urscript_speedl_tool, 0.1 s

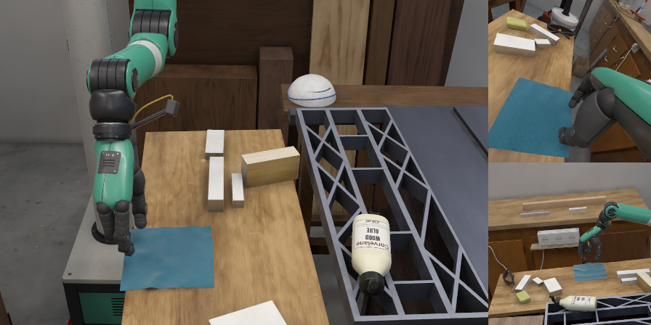R -179 672 777, 14 99 4, -16 6 -98, 28, tips 22 25 153, 22 92 154, 9 54 91. Camera 718, 1 56 83, 100 -2 0

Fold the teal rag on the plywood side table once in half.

speedl(in_tool([-0.011, 0.012, -0.004, 0.11, 0.33, 0.51]), a=5)
rq_move(167)
set_thumb([-0.006, 0.012, 0.008])
set_index([0.000, 0.000, 0.000])
set_middle([0.000, 0.000, 0.000])
